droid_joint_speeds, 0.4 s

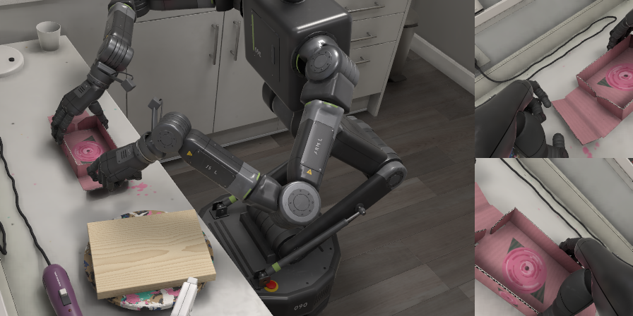R joints 88 30 -87 99 47 -70 64, 577 -57 790, 1 0 -100, 98 20 1, 96, tips 16 -15 121, 21 110 120, 4 108 124, -13 106 122, -28 102 103. L joints 51 40 -36 108 49 -74 37, 558 164 809, 0 -27 -96, -98 18 -5, 28, tips 16 -17 107, 16 -77 108, 7 -43 75, -10 -40 66, -21 -39 60. Torso joints 180. Base. Camera 847 1210 1775, -39 -67 -63, -90 42 10

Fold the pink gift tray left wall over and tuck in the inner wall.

[0.00, 0.00, 0.00, 0.00, 0.00, 0.00, 0.00, 0.02, -0.003, 0.000, 0.000, 0.000, 0.000, 0.000, 0.000, 0.000, 0.000, 0.000, 0.000, 0.000, 0.000, 0.000, 0.000, -0.20, 0.09, 0.20, 0.21, -0.14, -0.12, 0.63, 0.70, 0.000, 0.000, 0.000, 0.000, 0.000, 0.000, 0.000, 0.000, 0.000, 0.000, 0.000, 0.000, 0.000, 0.000, 0.000, 0.000, 0.000, 0.000, 0.000]
